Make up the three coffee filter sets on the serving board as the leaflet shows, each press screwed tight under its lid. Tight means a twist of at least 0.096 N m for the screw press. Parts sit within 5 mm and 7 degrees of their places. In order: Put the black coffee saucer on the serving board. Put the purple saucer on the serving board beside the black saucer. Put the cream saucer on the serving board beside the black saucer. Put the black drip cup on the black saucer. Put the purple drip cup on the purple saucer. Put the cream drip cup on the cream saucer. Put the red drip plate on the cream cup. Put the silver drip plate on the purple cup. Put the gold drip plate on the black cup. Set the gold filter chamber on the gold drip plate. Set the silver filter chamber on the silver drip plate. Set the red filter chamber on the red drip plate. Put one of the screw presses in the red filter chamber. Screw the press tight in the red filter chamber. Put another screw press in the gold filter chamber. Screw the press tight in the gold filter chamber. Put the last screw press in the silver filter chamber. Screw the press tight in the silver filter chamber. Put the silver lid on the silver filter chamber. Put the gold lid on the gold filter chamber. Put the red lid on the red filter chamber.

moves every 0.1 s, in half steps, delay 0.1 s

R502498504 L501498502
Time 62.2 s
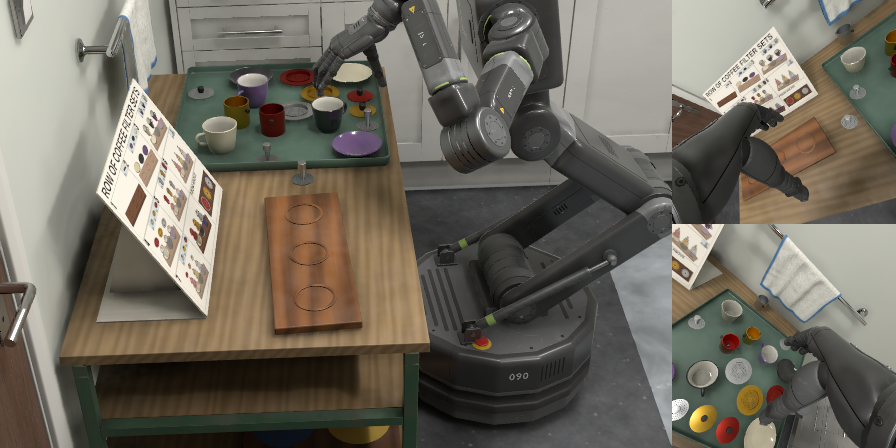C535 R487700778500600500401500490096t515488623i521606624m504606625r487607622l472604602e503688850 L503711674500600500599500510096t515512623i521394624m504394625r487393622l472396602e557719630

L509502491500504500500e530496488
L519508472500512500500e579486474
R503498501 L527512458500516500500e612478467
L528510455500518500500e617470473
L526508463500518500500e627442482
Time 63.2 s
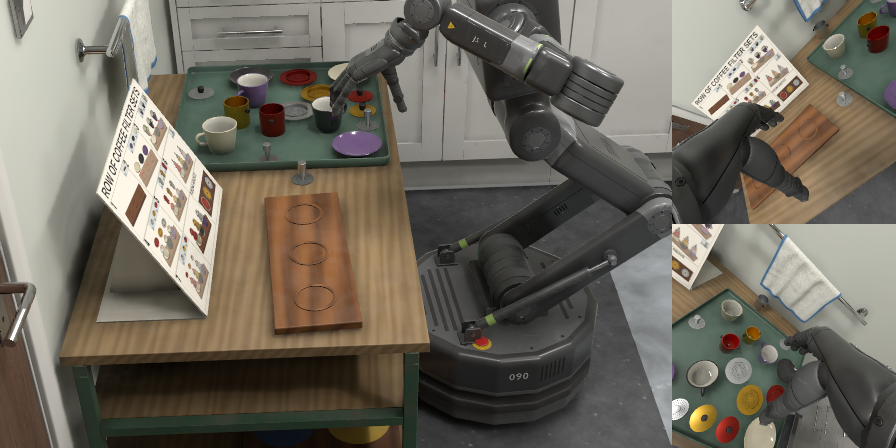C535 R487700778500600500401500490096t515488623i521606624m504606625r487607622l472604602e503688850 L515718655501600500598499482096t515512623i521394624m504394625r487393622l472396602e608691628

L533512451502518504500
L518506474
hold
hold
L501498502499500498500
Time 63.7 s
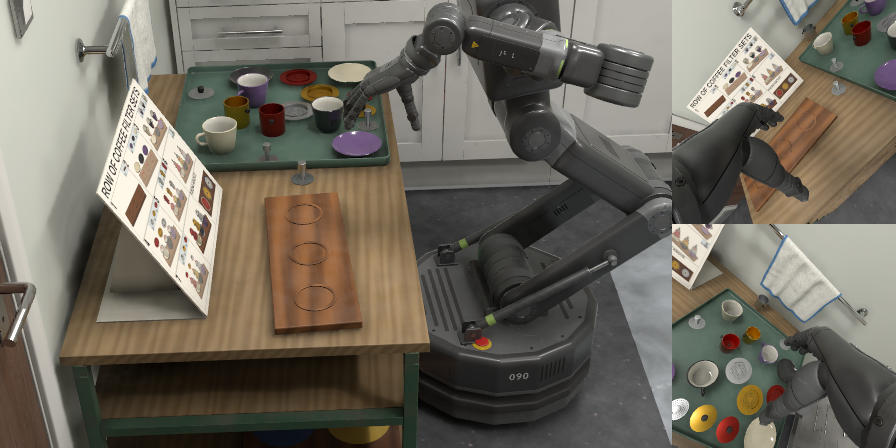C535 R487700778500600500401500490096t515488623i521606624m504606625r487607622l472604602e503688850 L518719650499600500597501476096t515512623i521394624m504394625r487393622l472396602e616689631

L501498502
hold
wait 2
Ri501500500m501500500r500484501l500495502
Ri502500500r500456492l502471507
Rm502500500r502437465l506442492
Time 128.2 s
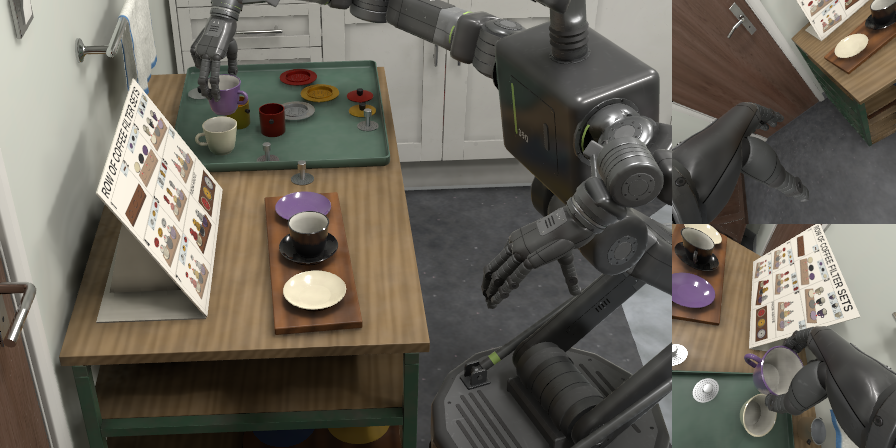C535 R438733715500600500464501407065t515508624i524587625m506587625r490543556l478542551e517700754 L565719524500600500600500501096t515512623i521394624m504394625r487393622l472396602e664689530

R535504459500458500500
R536506458500458500500
R534506457499458498500
R531506456499458498500
R532506458499458498500
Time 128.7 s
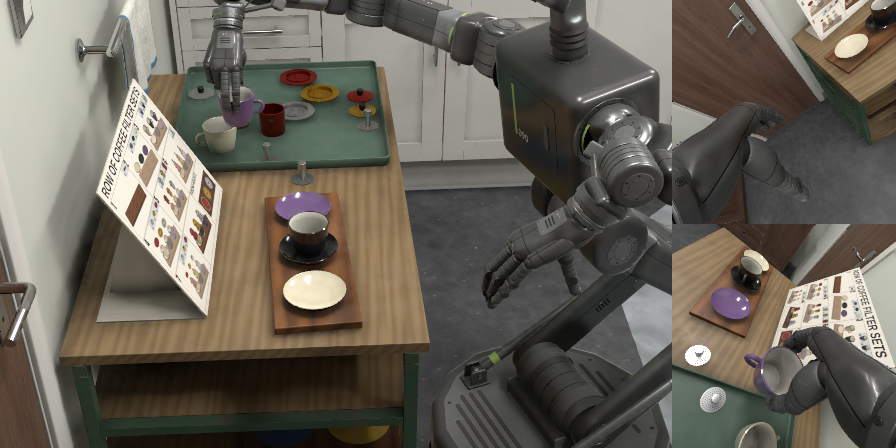C535 R446735704501600500499500400065t515508624i524587625m506587625r490543556l478542551e514701751 L565719524500600500600500501096t515512623i521394624m504394625r487393622l472396602e664689530

R532504458500458500500e485496481
R533504460500458500500e488496482
R533504460500460500500e488498482
R533506460500460500500e484502479
R536506460500458500500e487502480
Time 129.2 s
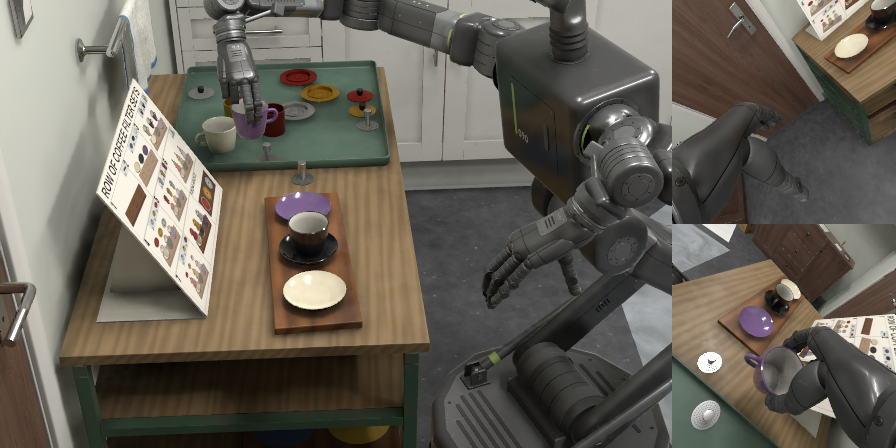C535 R453736694500600501532501405065t515508624i524587625m506587625r490543556l478542551e510701746 L565719524500600500600500501096t515512623i521394624m504394625r487393622l472396602e664690530

R537506460499458498500
R536508458499458498500
R536512458499458498500
R532510458500458500500
R531508461500458500500
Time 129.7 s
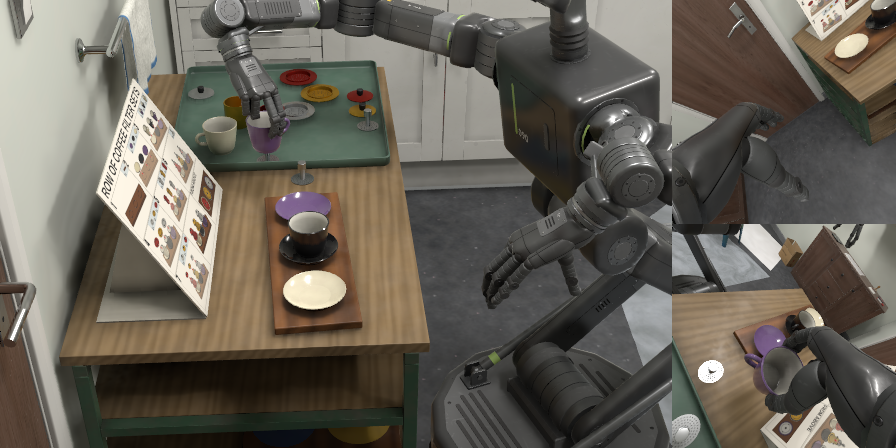C535 R462739684500600500563500422065t515508624i524587625m506587625r490543556l478542551e506703741 L565719523500600500600500502096t515512623i521394624m504394625r487393622l472396602e664689530

R532508462500458500500
R532510462500458500500e483500468
R533510460500458500500e485498467
R531510461499460498500e484498466
R531512461499460498500
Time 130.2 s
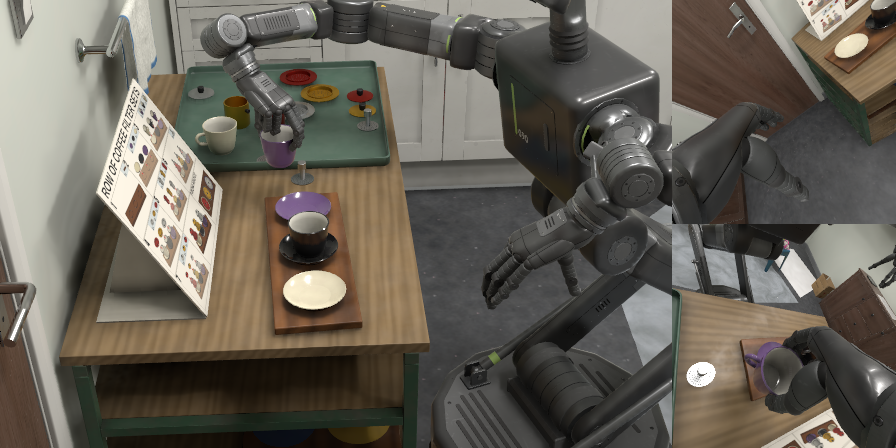C535 R470742674500600500587500451065t515508624i524587625m506587625r490543556l478542551e502703733 L565719523500600500600500501096t515512623i521394624m504394625r487393622l472396602e664690530

R532514462500458500500
R530516463500458500500
R531520465500458500500t502517499i498491500
R528524464500460500500
R528524467500460500500e488498461
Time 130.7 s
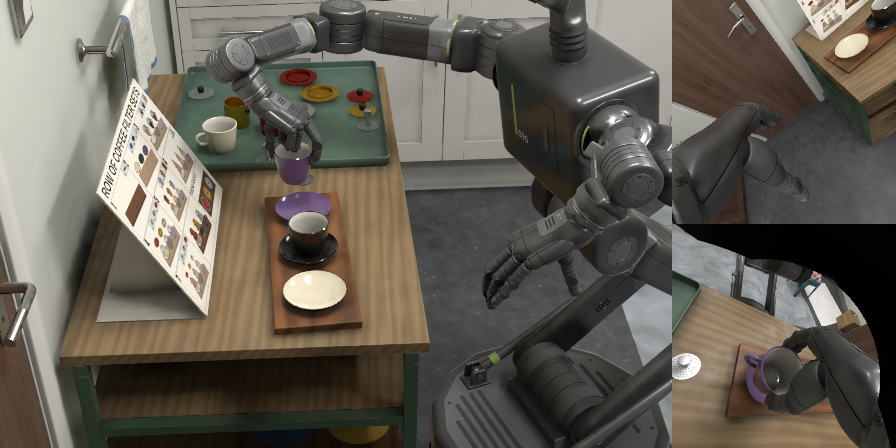C535 R477748665500600501599500484065t516508624i524587625m506587625r490543556l478542551e499705724 L565719523500600500600500502096t515512623i521394624m504394625r487393622l472396602e664690530

R521524471500462500500e492488464
R515524478500466500500e494490467
R511524487497472499500e494498476
R508524494499478498500e498500483
R504514500500488500500
